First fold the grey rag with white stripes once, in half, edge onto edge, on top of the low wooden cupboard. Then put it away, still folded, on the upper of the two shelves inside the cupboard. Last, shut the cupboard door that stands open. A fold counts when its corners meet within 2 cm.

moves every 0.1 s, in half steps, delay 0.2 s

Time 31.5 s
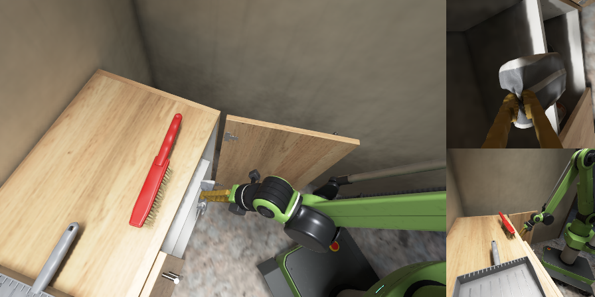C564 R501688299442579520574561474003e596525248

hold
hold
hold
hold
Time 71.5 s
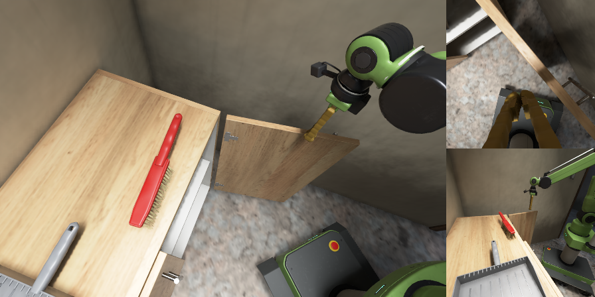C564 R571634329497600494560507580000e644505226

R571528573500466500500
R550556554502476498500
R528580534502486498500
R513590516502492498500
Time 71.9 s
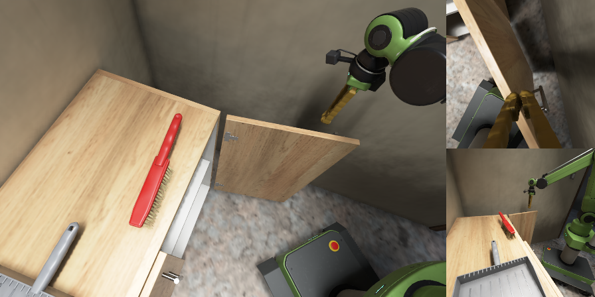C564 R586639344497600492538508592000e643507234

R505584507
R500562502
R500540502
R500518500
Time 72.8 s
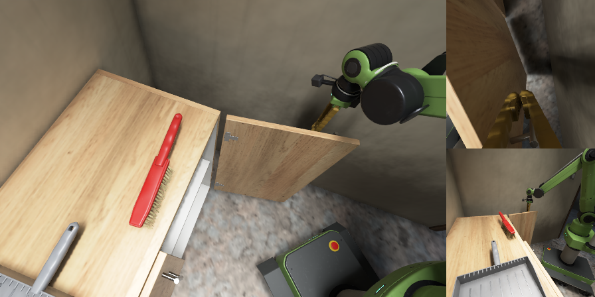C564 R589661348499600493533507594000e636512251

R495496470498500500500
R494494463496500501500
R493496461496500503500
R493496457496500503500
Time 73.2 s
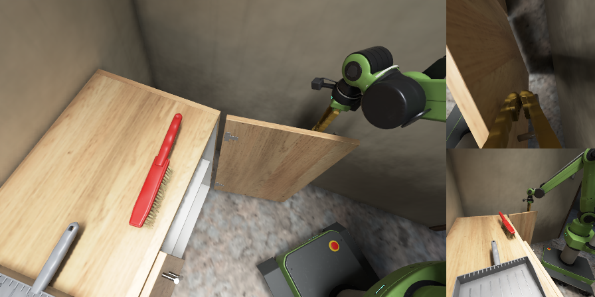C564 R588661344499600492533508594000e637511249

R492496451494500503500
R485496438493500505500
R481496422491500506500
R472496409493500507500
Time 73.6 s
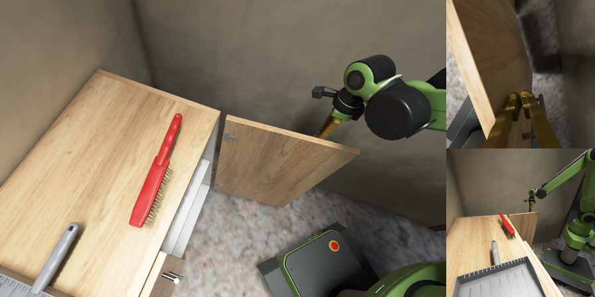C564 R586660335497599489533511594000e638510244

R464498409495500509500
R458498406499500508500
R452498411501502506500
R445498414503502506500
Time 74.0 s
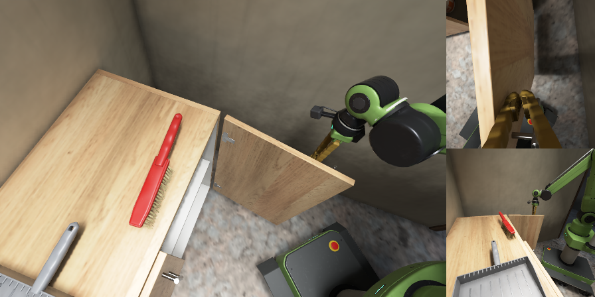C564 R579660317492599486532516593000e640507236

R440498419503500508500
R434498424503500508500
R427498427503500508500
R420498434505500505500
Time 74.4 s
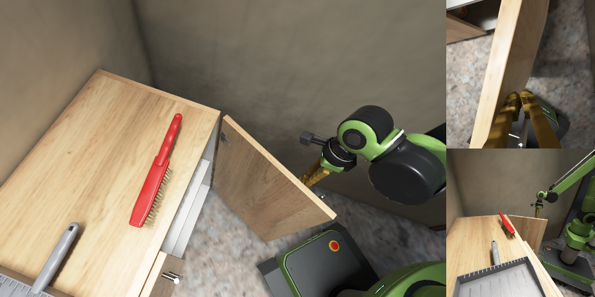C564 R567660299488599489532514593000e642506227

R417496439505500505500
R412496448505502505500
R411498454505502505500
R415498464503500506500
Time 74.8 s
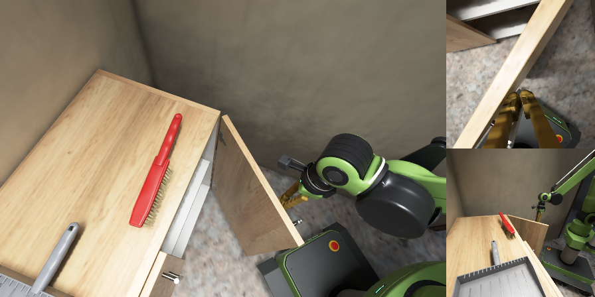C564 R550660286486599493532511594000e641505223

R424498472503500506500
R432498481503500504500
R436498484505500503500
R435496487
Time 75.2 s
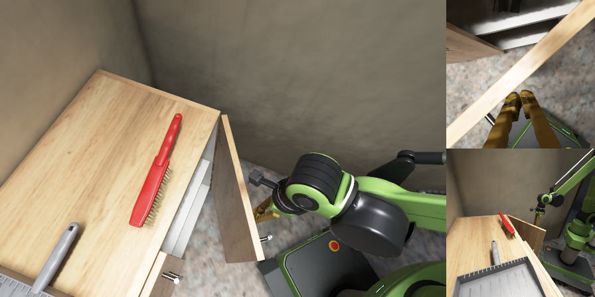C564 R533660279484599497533508594000e634506224

R435496489504500501500
R436498495504500501500
R437498497504500501500
R443498500
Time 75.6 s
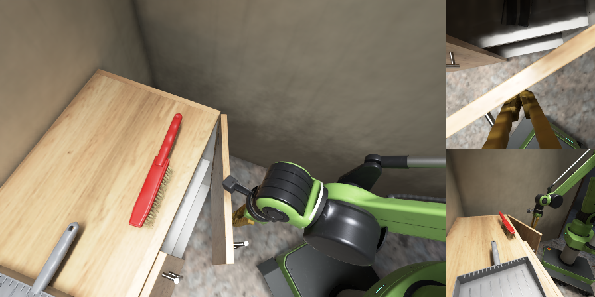C564 R519660277483599500533505594000e627508226

R449498499502500502500
R460498501504502501500
R466498502
R468498503
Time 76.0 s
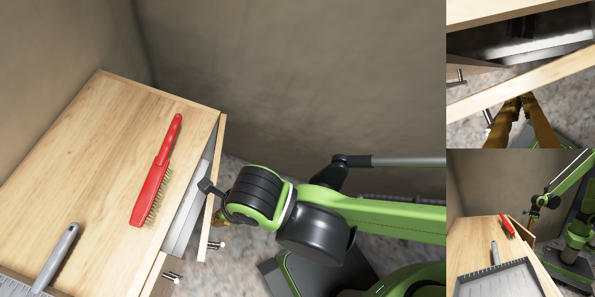C564 R508660277483599502533504594000e619510228

R468498505502500500500
R468498503
R470498503502500502500
R470498505502500502500
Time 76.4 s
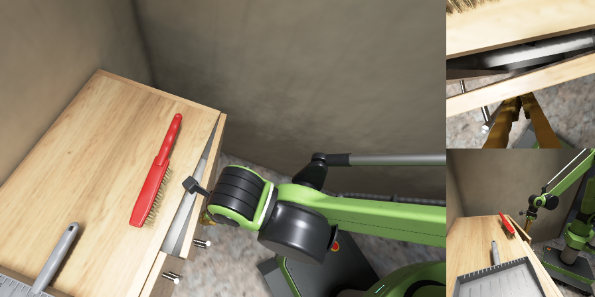C564 R501660278484599504534502594000e614512229

R476498502502500500500
R486498500502500500500
hold
hold
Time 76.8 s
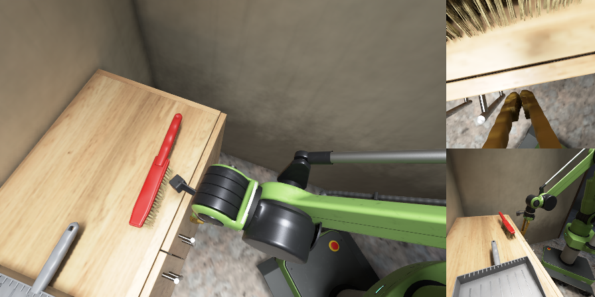C564 R495660279484599505534501594000e610514230

hold
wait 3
R501498496
hold
hold
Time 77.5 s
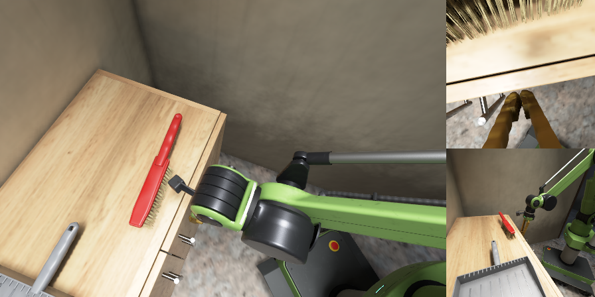C564 R495660279483598506534500594000e610514230

hold
R511494494500500500510
R525490490500500500509
R544484484
R557476480500500498534
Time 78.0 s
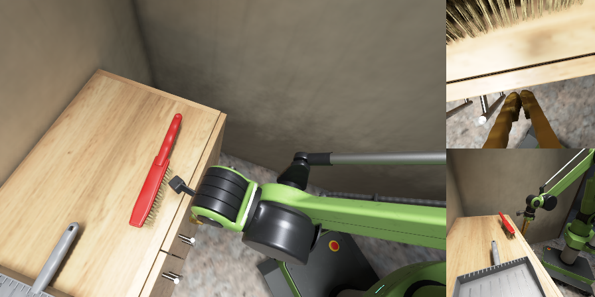C564 R496660278483598505534500594000e610513230

R569462474499500494500
R567456474498500490540
R542468483497500492540
R515488493497500496540
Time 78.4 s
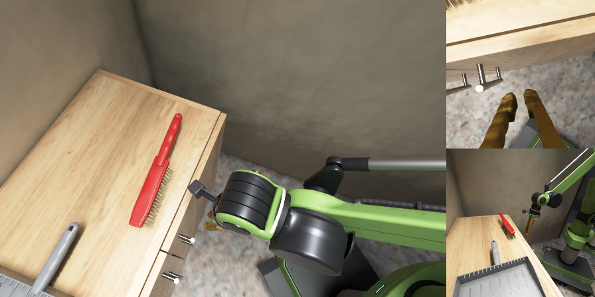C564 R507655275485599505534500594014e621509225

R500498500500500500536
hold
hold
hold
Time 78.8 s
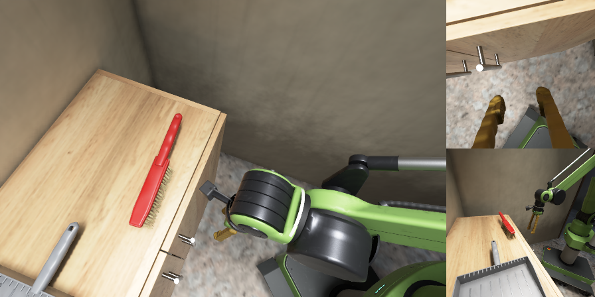C564 R512651273488599504534500594049e627508223

hold
hold
hold
hold
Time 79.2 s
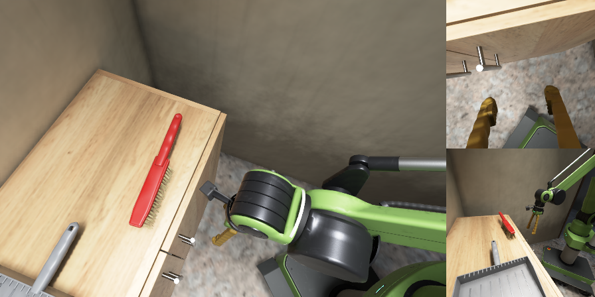C564 R512651273488599504534500594067e627508223

hold
hold
hold
hold
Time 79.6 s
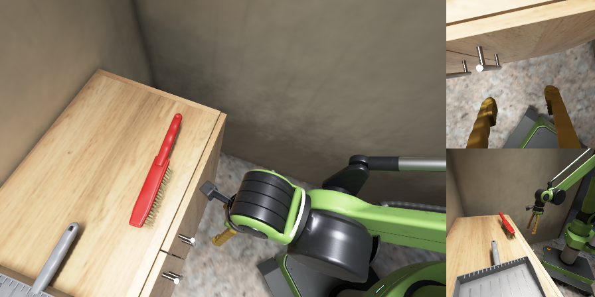C564 R512651273488599504534500594067e627508223

hold
hold
hold
hold
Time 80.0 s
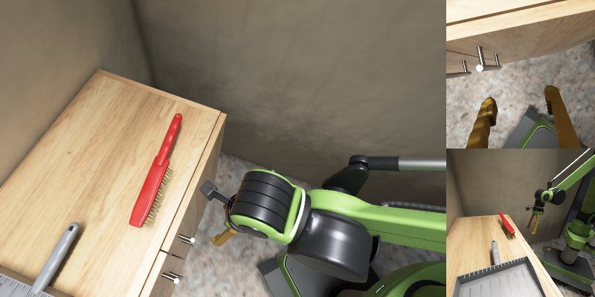C564 R512651273488599504534500594067e627508223

done
